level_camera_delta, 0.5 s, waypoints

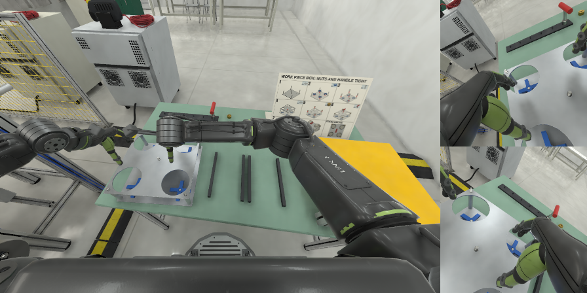R -179 446 345, -20 98 -3, -8 1 100, 90, tips 15 -6 124, 23 99 125, 6 100 126, -10 40 66, -21 39 60. L -360 445 333, 20 98 -1, 7 -3 -100, 90, tips 15 6 125, 23 -99 126, 6 -99 125, -10 -40 66, -21 -39 60. Base. Head 0 52. Camera 592, 0 78 62, 100 0 0

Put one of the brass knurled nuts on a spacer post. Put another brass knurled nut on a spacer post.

R500502503499500500500t500500500i500500500m500500500r500500500l500499500 L500502504500500500499t500499500i500500500m500500500r500500500l500500500 B582458622
